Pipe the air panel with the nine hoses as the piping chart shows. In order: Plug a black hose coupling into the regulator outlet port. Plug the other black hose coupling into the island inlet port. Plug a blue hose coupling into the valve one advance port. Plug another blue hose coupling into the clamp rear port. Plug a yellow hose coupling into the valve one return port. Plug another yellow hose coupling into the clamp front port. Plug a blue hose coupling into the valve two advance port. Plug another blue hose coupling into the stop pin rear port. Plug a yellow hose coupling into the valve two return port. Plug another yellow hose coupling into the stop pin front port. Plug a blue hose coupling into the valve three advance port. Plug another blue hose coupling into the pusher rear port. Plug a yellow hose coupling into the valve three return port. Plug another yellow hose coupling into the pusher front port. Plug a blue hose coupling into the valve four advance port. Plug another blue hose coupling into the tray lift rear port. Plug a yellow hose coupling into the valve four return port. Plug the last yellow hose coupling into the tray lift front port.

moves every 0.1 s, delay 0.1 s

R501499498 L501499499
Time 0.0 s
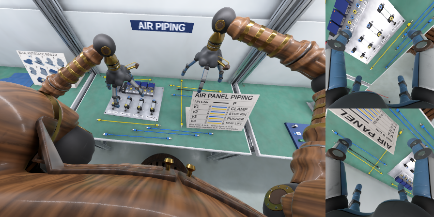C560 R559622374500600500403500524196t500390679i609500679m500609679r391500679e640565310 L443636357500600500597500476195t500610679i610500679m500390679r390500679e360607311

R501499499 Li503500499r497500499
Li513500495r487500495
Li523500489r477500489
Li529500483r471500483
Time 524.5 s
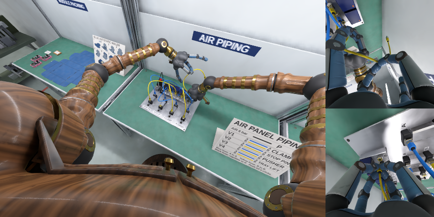C560 R558694387478593528403476505010t500486678i515500678m501515678r485499677e640572309 L555643410579559488503516599000t500508663i616500677m499490664r385500677e415603356

hold
hold
hold
hold
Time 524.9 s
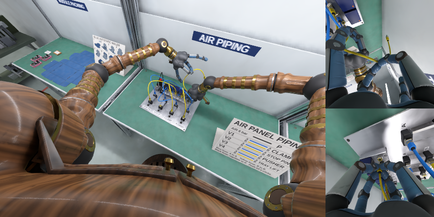C560 R558694387478593528403476506010t500486678i515500678m501515678r485499677e640572309 L555643410579559488503516599000t500508663i616500677m499490664r385500677e415603356

Rm495483490r516506490
hold
hold
hold
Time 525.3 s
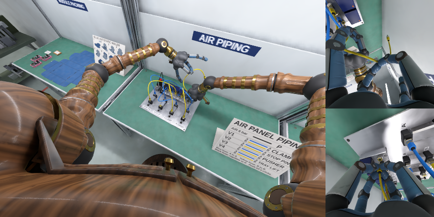C560 R558694387478593528403476506010t500486678i515500678m501515678r485500677e640572309 L555643410579559488503516599000t500508663i616500677m499490664r385500677e415603356

hold
hold
hold
hold
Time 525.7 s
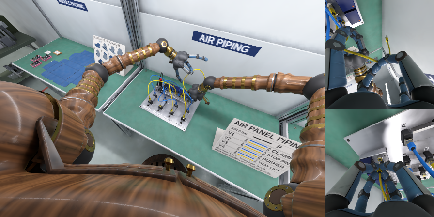C560 R558694387478593528403476506010t500486678i515500678m501515678r485500677e640572309 L555643410579559488503516599000t500508663i616500677m499490664r385500677e415603356

hold
hold
hold
hold
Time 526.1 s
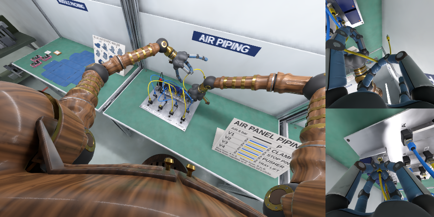C560 R558694387478593528403476506010t500486678i515500678m501515678r485500677e640572309 L555643410579559488503516599000t500508663i616500677m499490664r385500677e415603356

R500502498501500502500t500514492i478497486m494480488r519506488
R501505498502500504500t500516490i475497483m494476485r523506485
R501506498501500504500t500517489i474497482m495476484
R500506498r524506485
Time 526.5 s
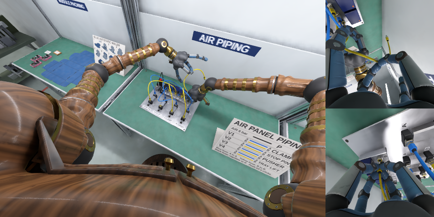C560 R558696387474592530404472505009t500486677i514500677m500515677r485500677e642575306 L555643410579559488503516599000t500508663i616500677m499490664r385500677e415603356

R500506499t500516490
R499505499
hold
Rt500519488i471497479m495472481r528505481
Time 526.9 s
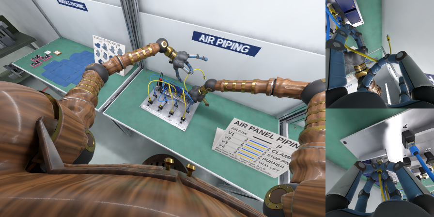C560 R558697387474592530404471505009t500486677i514500677m500515677r485500677e642577306 L555643410579559488503516599000t500508663i616500677m499490664r385500677e415603356

Rt500521486i468497476m495469478r531505478
Rt500522485i467497475m495467477r532505477
R499501499
hold
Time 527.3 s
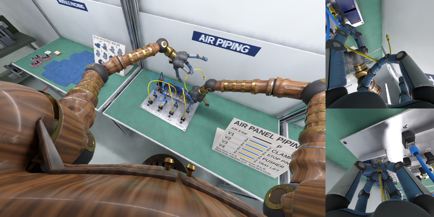C560 R558698387474592530404471505008t500486677i514500677m500514677r485500677e642577306 L555643410579559488503516599000t500508663i616500677m499490664r385500677e415603356

Rm495468476
hold
hold
hold
